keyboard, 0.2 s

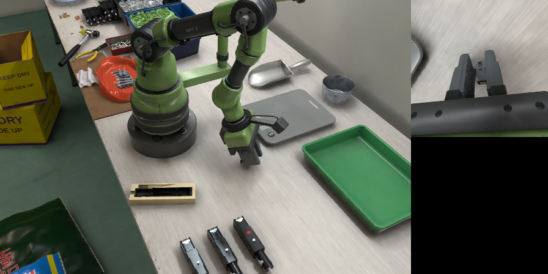R 107 666 668, 37 92 -11, -27 0 -96, 18. Camera 696, 0 67 74, 100 1 0

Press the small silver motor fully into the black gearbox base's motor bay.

> a2 r15 s4 e5 x8
